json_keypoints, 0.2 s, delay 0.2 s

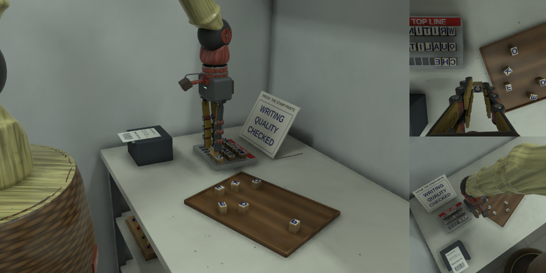R 482 325 111, 1 -1 -100, 34 -94 1, 19. Base. Camera 330 -682 531, 11 92 -37, 99 -13 0
{"arm": {"points": [481.3, 325.6, 231.3, 475.5, 343.0, 111.1, 488.8, 306.3, 111.5]}, "base": [0.0, 0.0, 0.000]}

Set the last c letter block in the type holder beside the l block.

{"arm": {"points": [480.4, 382.1, 230.6, 471.6, 388.9, 110.2, 496.0, 372.8, 111.1]}, "base": [0.1, 0.1, 0.000]}
